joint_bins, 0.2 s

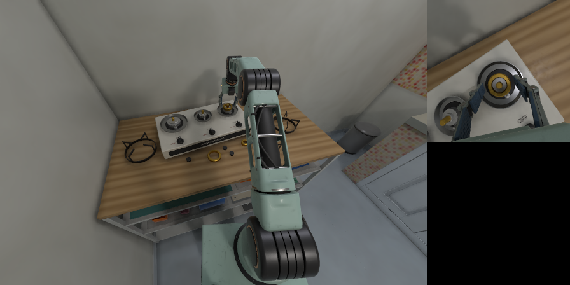R joints -1 56 0 50 -1 55 1, 781 15 992, 31 0 -95, 2 -100 1, 78. Torso joints 379. Camera -2 132 1513, 66 -2 -75, -3 -100 0

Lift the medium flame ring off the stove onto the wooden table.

128 129 128 130 128 125 128 144 128
